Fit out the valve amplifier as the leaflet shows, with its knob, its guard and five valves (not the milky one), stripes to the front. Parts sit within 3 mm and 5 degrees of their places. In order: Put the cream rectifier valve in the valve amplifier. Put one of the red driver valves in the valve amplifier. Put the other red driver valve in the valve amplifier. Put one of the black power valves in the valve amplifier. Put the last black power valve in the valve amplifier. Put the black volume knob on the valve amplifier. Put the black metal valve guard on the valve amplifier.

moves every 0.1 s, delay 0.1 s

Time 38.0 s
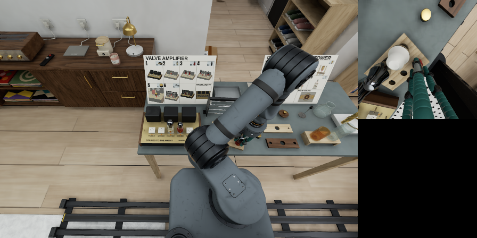C557 R581693339500600500595500469028e565564328

hold
R499500501500500500493
hold
hold
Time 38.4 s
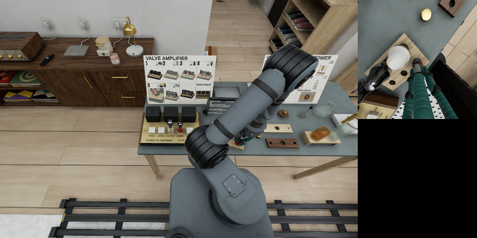C557 R581694339500600500595500469027e565564328

hold
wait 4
R501498500
R501494500
R500488500
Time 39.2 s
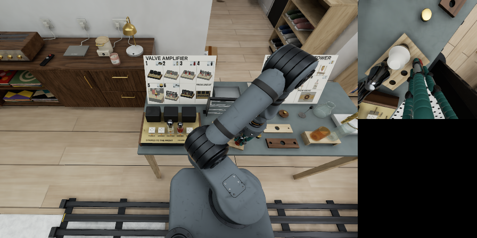C557 R581693339500600500595500469027e564564328

R499482499
R498477499
R498473500
R492464502499499501500
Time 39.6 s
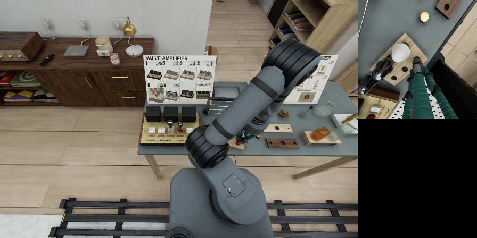C557 R581686339500600501595500469027e560558325

R485458502
R479462502500499500500
R475470502500498500500
R470477503499498501500
